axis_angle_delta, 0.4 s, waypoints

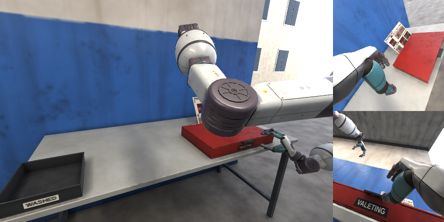R 453 25 923, 88 47 -9, 9 1 100, 58, tips 21 20 153, 30 99 155, 6 97 154. L 617 489 1273, 0 -1 -100, -82 58 0, 76, tips 21 -10 153, 30 -106 155, 6 -106 155. Base. Camera -117 974 1361, 87 -40 -28, -41 -91 2

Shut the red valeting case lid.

right position: 0.0 -4.5 3.3; rotation: -0.08 0.82 0.57 7.1; gripper: 6.0; thumb: 0.0 -0.2 0.0; index: 0.0 0.0 0.0; middle: 0.0 0.1 0.0
left position: 0.0 0.0 0.0; rotation: 0.86 0.51 0.00 0.1; gripper: 7.7; thumb: 0.0 0.0 0.0; index: 0.0 0.0 0.0; middle: 0.0 0.0 0.0
base: 0.0 0.0 0.0
